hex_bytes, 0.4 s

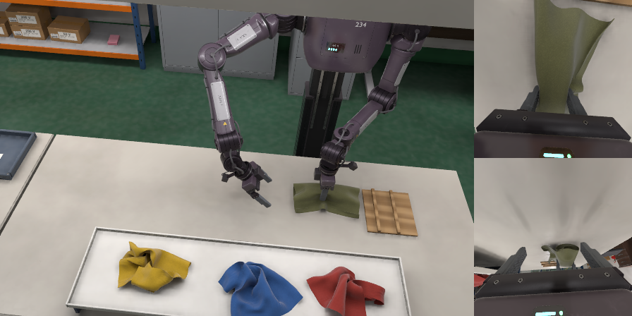R 154 1268 1052, 67 74 -5, 8 0 100, 110. L 365 1290 1076, 0 100 0, -7 0 -100, 50. Base. Camera 2130, 2 72 69, 100 -3 0

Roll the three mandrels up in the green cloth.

8008008008008008000007F872077C800800800A1B800800800
